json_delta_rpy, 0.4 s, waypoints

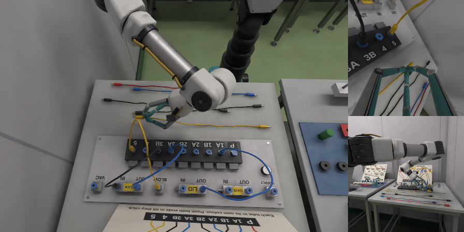R 477 -472 55, -6 -71 -71, -91 -26 33, 0, tips 0 -5 200, 3 3 200, -4 5 201. Base. Camera 762 -381 654, -43 0 -90, 3 100 -1

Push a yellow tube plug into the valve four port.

{"arm": {"position": {"x": -2.6, "y": -4.6, "z": 30.3}, "rotation": {"roll": 10.9, "pitch": -7.7, "yaw": -9.0}, "grip": 0.04, "thumb": {"thumb_x": 0.0, "thumb_y": 11.4, "thumb_z": -4.2}, "index": {"index_x": -13.2, "index_y": -9.0, "index_z": -6.1}, "middle": {"middle_x": 13.8, "middle_y": -10.1, "middle_z": -6.3}}, "base": {"forward": 0.0, "left": -0.5, "turn_left": 0.0}}
